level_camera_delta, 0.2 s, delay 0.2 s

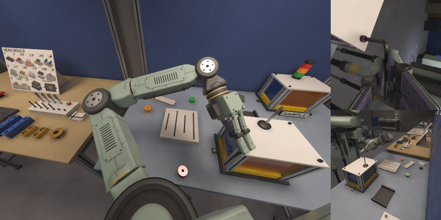R 219 288 150, 37 51 -77, 23 -86 -46, 4. Base. Camera 501, 0 70 71, 100 0 0

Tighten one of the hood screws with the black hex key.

R500504499499504500496 B500500500
